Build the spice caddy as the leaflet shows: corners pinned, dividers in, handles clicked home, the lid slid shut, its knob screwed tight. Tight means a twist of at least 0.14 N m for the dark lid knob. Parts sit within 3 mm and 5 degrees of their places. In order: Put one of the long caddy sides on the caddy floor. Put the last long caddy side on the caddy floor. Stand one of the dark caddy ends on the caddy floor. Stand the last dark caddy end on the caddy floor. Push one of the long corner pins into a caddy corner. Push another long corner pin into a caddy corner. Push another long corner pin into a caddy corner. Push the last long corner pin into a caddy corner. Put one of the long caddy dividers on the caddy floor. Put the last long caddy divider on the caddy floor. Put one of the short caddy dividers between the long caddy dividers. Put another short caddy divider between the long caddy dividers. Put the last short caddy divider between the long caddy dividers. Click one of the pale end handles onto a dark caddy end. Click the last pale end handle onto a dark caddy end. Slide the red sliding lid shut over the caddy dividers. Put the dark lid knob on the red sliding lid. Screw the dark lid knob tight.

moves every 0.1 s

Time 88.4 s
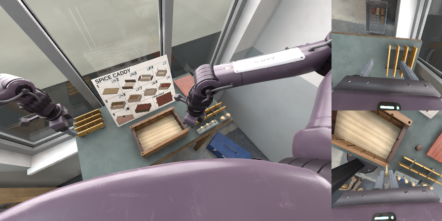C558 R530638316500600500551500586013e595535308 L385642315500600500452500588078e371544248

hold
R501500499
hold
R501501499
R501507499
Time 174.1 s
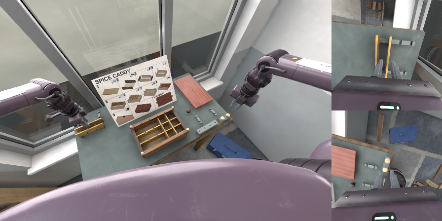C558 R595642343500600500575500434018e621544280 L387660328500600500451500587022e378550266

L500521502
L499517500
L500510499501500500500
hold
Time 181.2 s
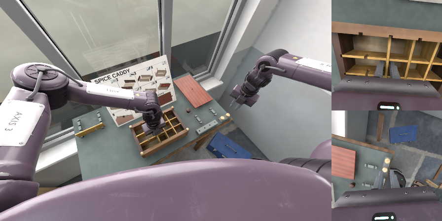C558 R594642343500600500575500434018e620544280 L485666315499600500588500547016e425554302

L499499499
hold
hold
hold
L499490499
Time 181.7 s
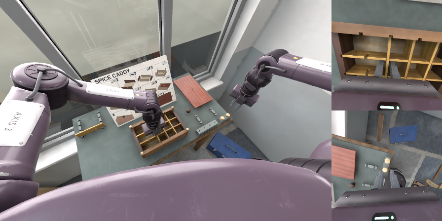C558 R594642343500600500575500434018e620544280 L485665315500600500588500547017e425554302

L499479499
L498469498e495480500
L495463498500498500505e491475498
L483468500500492500500
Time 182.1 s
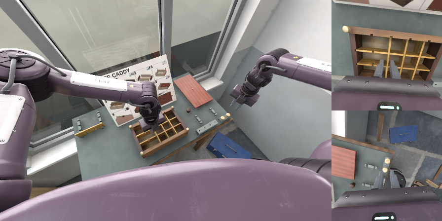C558 R594641343500600500575500434018e620544280 L483650315500600500587500550017e421545301

L470478500500486500500
L455487501500479500500
L444492502500474500500
L439496502500471500500
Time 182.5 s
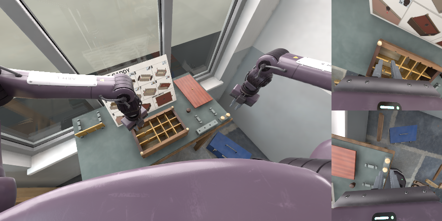C558 R594641343500600499575500434018e621544280 L462645316500600500564500577022e404542293

L439497501500471500500e458497469
L439498501500471500500e464497468
L440500502500471500500e466499466
L439502501500471500500
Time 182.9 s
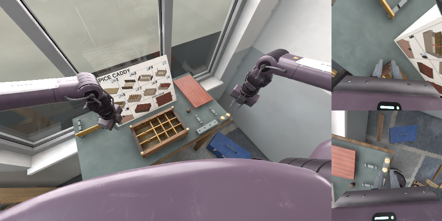C558 R595641343500600499575500434018e621544280 L439645318500600500529500596022e386541278

L438503502500471500500
L439504501500471500500
L439505501500471500500
L441507502500472500500
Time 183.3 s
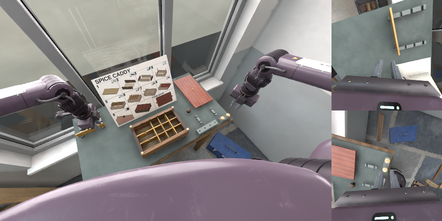C558 R595642343500600499575500434018e621544280 L408648319500600500479500598022e376544263

L445509502500474500500e494503486
L457513501500479501500
L471517501500486501500
L485519499500493500500
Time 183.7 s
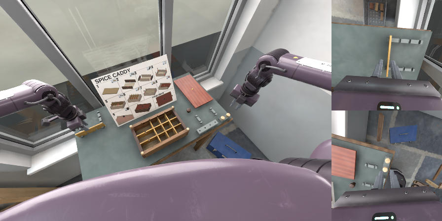C558 R595641343500600500575500434018e621544280 L391654320500600500452500588022e374546258

L495516499
L499508499
hold
L501499499
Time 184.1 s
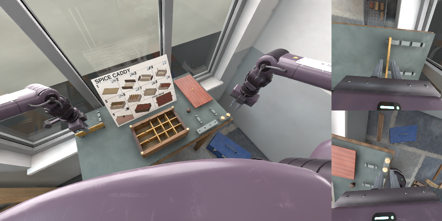C558 R595641343500600500575500434018e621544280 L391658320500600500452500588022e374548259

hold
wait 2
L501499499
hold
L501499500
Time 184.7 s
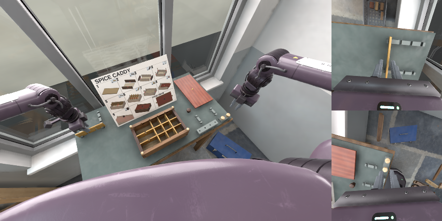C558 R595641343500600500575500434018e621544280 L391657320500600500452500588022e374548259

hold
L500500499
hold
hold
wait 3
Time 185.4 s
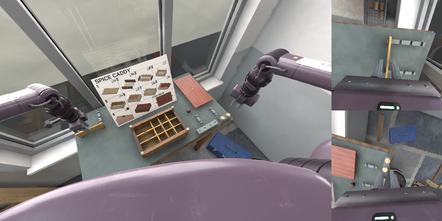C558 R595641343500600500575500434018e621544280 L391658320500600500452500588022e374548259

L500510500
L500519502
L499521502
L500517500
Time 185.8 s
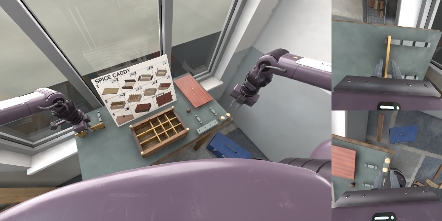C558 R595641343500600499575500434018e621544280 L391665321500600500452500588022e376551262

L500510498
hold
hold
L500499499500500501478
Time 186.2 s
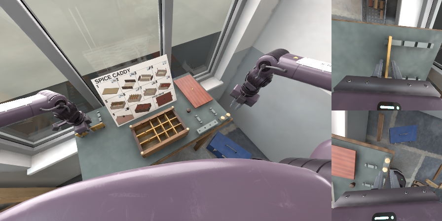C558 R595641343500600500575500434018e621544280 L391667321500600500452500588022e376552263

hold
hold
hold
hold
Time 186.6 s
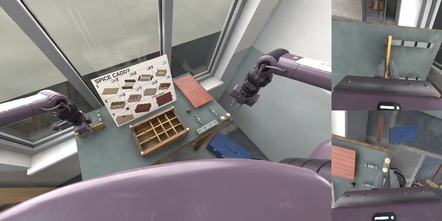C558 R595641343500600499575500434018e621544280 L391667321499600500452500588006e377552263

hold
hold
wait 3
L500489499
L500478499
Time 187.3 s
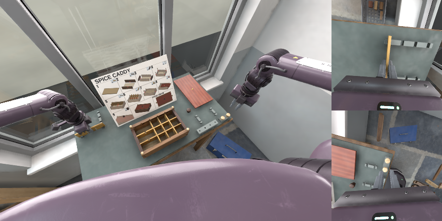C558 R595641343500600499575500434018e621544280 L391665321499600500452500588005e376551262

L504467498500502500500e496486494
L509461497500505500500e496482493
L521461496500511500500
L533466495500518500500
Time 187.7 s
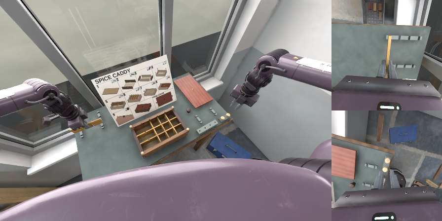C558 R595641343500600500575500434018e621544280 L396650320499600501460499592005e374545258

L545478493499524500500
L555489492499529500500
L559496492500532500500e514494527
L560499491500533500500e518494531
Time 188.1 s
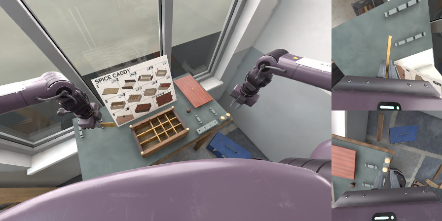C558 R595642343500600499575500434018e621544280 L419643317499600500502500600005e378542265

Re499499502 L560499490500533500500e523496535
L559499490500532499500e527498536
L559500491500532499500
L559500491500532499500
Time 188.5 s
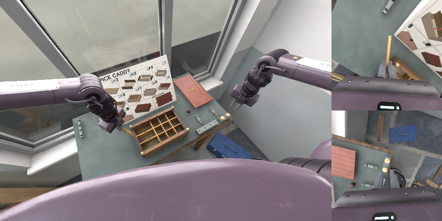C558 R595641343500600499575500434018e621543280 L446643313499600501551500586005e389540281

L558499491500532500500
L555500491500530500500e542499532
L545503492500524499500e536500524
L532506494500517499500
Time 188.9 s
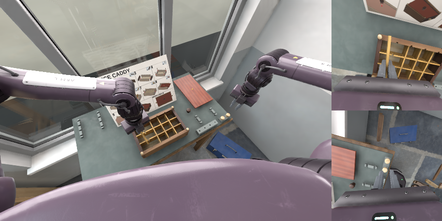C558 R594641343500600499575500434018e621543280 L468644310499600501581500558005e406540294

L516510497500510499500
L505512498
L500507499
L499502499
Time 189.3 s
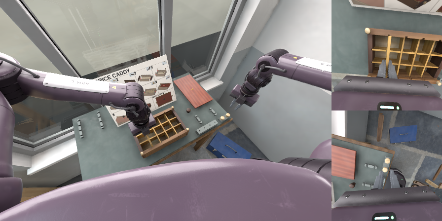C558 R594641343500600500575500434018e621543280 L474648309500600500588500548005e411543297

hold
hold
hold
hold
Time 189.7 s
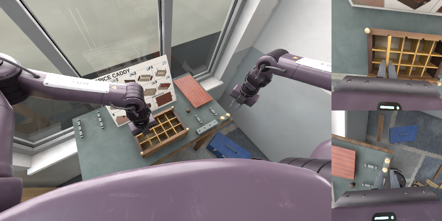C558 R594642343500600500575500434018e620543280 L474649309500600500588500548005e411543297

L498499499
hold
L498499498
hold
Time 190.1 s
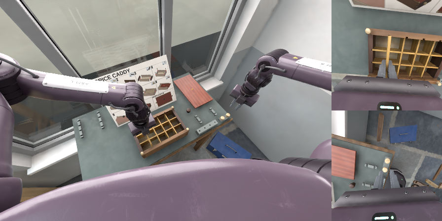C558 R594642343500600499575500434018e621543280 L474648309500600500588500548005e410543297

hold
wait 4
L499503499500501500500
L499506499
L500508499
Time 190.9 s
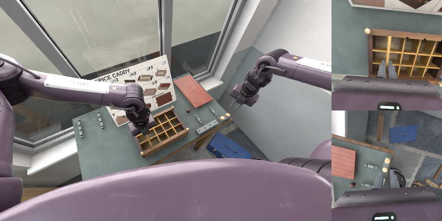C558 R594642343500600500575500434018e621543280 L474650309500600500588500547005e411544297

L500509499
L499511499
L499512499
L499512498
